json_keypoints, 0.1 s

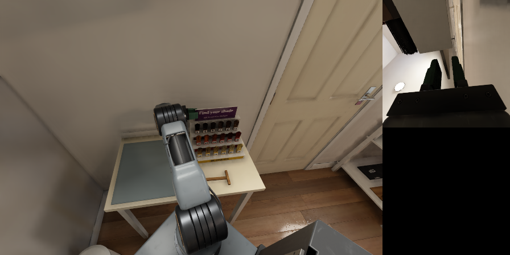R 434 -414 230, -65 -76 -1, 76 -65 1, 24. Base. Head -48 44. Camera -5 105 784, 48 -53 -70, -74 -67 0
{"arm": {"points": [511.4, -322.5, 231.5, 416.8, -399.5, 230.3, 450.3, -428.0, 230.6]}, "base": [0.0, 0.0, 0.000], "head": [-0.835, 0.773]}

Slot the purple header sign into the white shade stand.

{"arm": {"points": [522.0, -310.3, 232.4, 421.3, -382.1, 231.2, 466.9, -421.1, 231.5]}, "base": [0.1, -0.1, 0.000]}
